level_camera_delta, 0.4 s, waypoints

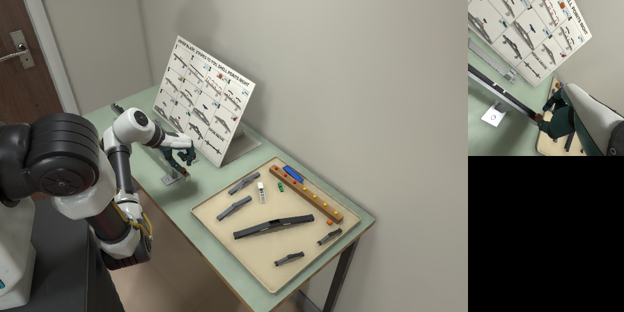R -152 811 833, 18 97 -14, 79 -6 61, 8, tips 15 30 124, 16 64 125, 7 43 74, -10 40 65, -21 38 58. Base. Camera 916, 0 68 73, 100 0 0

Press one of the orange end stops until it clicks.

R512500509500500500499t500500500i500499500m499500500r500500501l501501501 B500500500
